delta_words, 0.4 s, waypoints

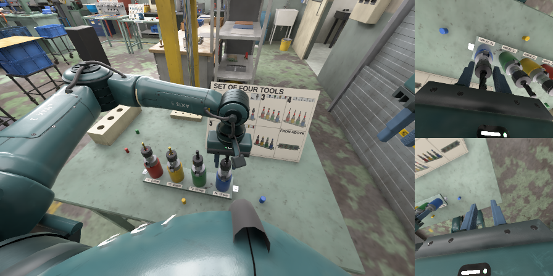R 391 213 209, 0 100 0, 95 -1 -32, 31. L 57 384 258, 0 100 -1, -99 0 13, 42. Base. Head 12 46. Camera 1317, 0 72 70, 100 0 0

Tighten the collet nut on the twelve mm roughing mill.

R right 0 L near 1 ccw 45 B500500500 E500500
